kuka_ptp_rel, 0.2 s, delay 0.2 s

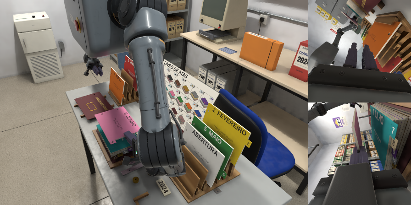R joints -23 46 -43 87 -59 44 57, 18 -116 112, -14 99 0, 0 0 -100, 4. L joints 18 66 -106 48 -25 104 8, 82 479 128, -1 -99 -10, 88 4 -48, 17. Torso joints 595. Base. Camera -231 -797 773, 40 72 -57, 88 -48 0

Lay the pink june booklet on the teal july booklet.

R: PTP_REL {A1 0.02, A2 -0.06, A3 -0.03, A4 -0.01, A5 0.01, A6 -0.03, A7 0.01}
R: GRIP(0.2)
L: PTP_REL {A1 1.39, A2 -0.73, A3 0.23, A4 -0.43, A5 1.75, A6 -1.32, A7 -0.81}
